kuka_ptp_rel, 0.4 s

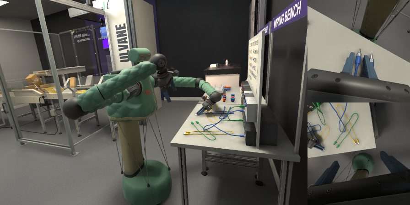R joints 131 91 -104 127 -65 91 -138, 522 -452 1163, 17 34 -93, 1 -94 -34, 110. L joints 78 43 -91 110 126 -88 -96, 568 85 868, -70 -25 -67, -34 94 0, 24. Torso joints 607. Base. Camera 859 -1398 1374, -42 87 -24, 91 41 -10

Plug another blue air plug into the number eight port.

L: PTP_REL {A1 -0.06, A2 -0.04, A3 -0.02, A4 -0.08, A5 0.02, A6 -0.09, A7 0.00}
L: GRIP(0.0)
